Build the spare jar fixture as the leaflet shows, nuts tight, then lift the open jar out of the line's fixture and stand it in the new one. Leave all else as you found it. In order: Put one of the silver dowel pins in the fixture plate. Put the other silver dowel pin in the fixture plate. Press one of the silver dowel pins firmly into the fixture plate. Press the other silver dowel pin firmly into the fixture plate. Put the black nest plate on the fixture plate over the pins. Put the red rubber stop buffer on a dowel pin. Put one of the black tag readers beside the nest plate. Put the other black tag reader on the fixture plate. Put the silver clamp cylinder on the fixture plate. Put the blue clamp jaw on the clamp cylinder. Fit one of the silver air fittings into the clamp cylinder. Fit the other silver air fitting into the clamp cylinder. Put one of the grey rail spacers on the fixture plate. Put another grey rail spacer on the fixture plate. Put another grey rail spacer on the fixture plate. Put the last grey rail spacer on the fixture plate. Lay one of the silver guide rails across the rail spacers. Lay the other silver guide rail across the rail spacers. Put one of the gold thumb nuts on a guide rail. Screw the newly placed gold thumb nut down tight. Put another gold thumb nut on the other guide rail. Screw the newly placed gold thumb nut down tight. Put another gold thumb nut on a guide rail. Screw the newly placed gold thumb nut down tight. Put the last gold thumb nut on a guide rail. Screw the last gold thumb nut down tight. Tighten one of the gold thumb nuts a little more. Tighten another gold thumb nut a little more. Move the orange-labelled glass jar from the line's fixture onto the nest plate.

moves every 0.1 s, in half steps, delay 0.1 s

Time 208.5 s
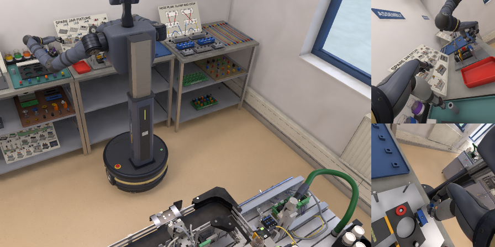C541 R376792769500600500590500457001t515535624i516558625m507544563r490542556l479541551e425726793 L287775760533586538444550434096t515512623i521394624m504394625r487393622l472396602e310761675

Rl500501500
R500506500
R500508500
R499508502
R500508503
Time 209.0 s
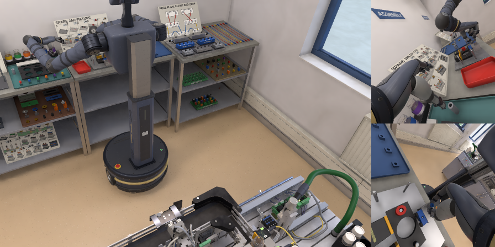C541 R376793769500600500590500457001t515535624i516558625m507545563r490543556l478542551e425726793 L287775760533586538444550434096t515512623i521394624m504394625r487393622l472396602e310761675

hold
R499510502
R500510500
R500510500
R500512500
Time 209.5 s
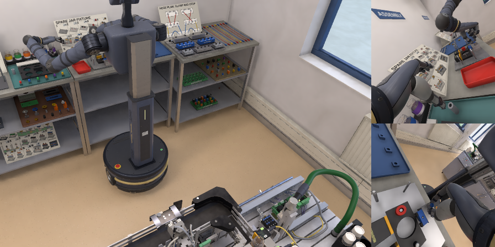C541 R377793769500600500590500457001t515535624i516558625m507545563r490543556l478542551e425726793 L287775759533586538444550434096t515512623i521394624m504394625r487393622l472396602e310761675

hold
R499514502
hold
R499514502t502509497i502490497
hold
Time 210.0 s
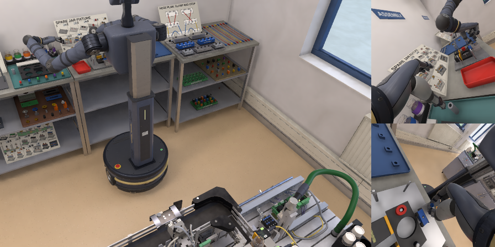C541 R376794769500600500590500457001t515535624i516558625m507545563r490543556l478542551e425727793 L287775759533586538444550434096t515512623i521394624m504394625r487393622l472396602e310761675

Rm500500501r500499501
Rt501505499i501493498m500500502l501500501
Rm500499503r500499503l501499502
hold
R500504500m500499503r500499502l500499502
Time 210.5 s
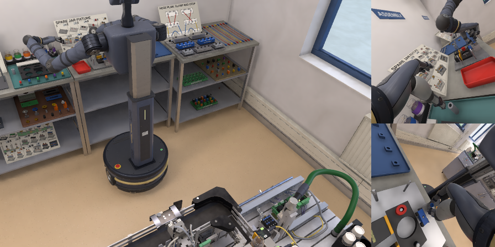C541 R376794769500600500590500457001t515535624i516558625m507544565r490542558l479541553e425727793 L287775759533586538444550434096t515512623i521394624m504394625r487393622l472396602e310761675

R500502500t501504499i501495499m500500501
R502502501t500501500i500499500m500500499r500500499l500500499
Rt500499500i500501500
Rt500498500i500502500
Rt500497500i500504500
Rt500495500i499506500
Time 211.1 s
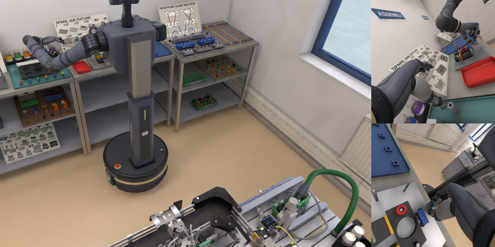C541 R376794769500600500590500457004t515533624i516560626m507544565r490542558l478540552e425727793 L287775760533586538444550434096t515512623i521394624m504394625r487393622l472396602e310761675

Rt500495500m500500502r500500503l500500503
R500500500t500497500r500500504l500499503
Rm499500507r500499503
Rr500500502l501498503
Rr500500502l501499503
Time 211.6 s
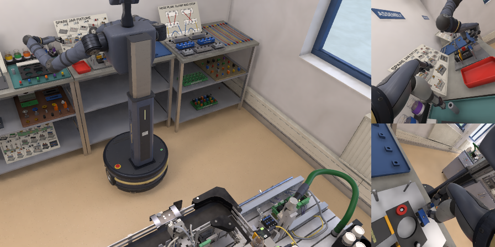C541 R376794769500600500590500457011t515528624i515566626m506543569r490541561l478540555e425727793 L287775760533586538444550434096t515512623i521394624m504394625r487393622l472396602e310761675

Rm500500502r500500502
Rm500500502r500500502l500500502
Rm500500502r500500502
hold
R500496500r500499501l500501501
R500486500r500499501
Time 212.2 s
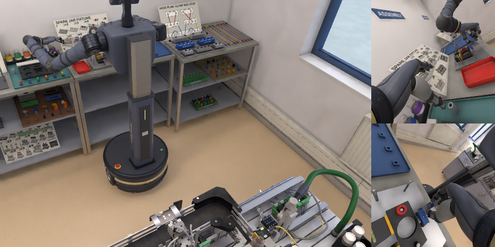C541 R376794769500600500590500457012t515528624i515566626m506543574r490541565l479539559e425727793 L287775760533586538444550434096t515512623i521394624m504394625r487393622l472396602e310761675

R502474501
R502460504500498500500e501466506
R505452507e499450507
R510450510500494500500
R515454517500488500500e508454509
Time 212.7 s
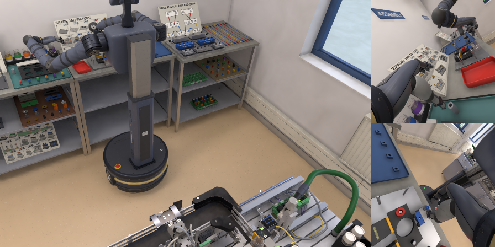C541 R378783771499600500591501459012t515528624i515566626m506543574r490540566l479539560e426718795 L287775760533586538444550434096t515512623i521394624m504394625r487393622l472396602e310761675

R518460519500486500500e508450506
R516468518501488498500
R512478514500492497500
R508486512498496499500
R505494507500498500500
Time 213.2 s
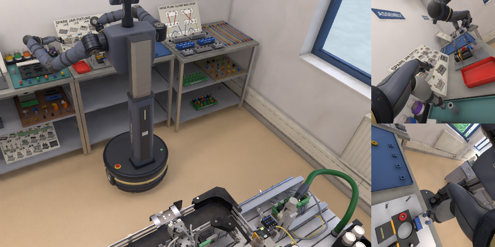C541 R381775775500600500595500468012t515528624i515566626m506543574r490540566l479539560e429709797 L287775760533586538444550434096t515512623i521394624m504394625r487393622l472396602e310761675

hold
hold
hold
Rt500499500i500502500m500500501
Rt500489502i500513502m499500513
Rt500475502i502526501m498515536
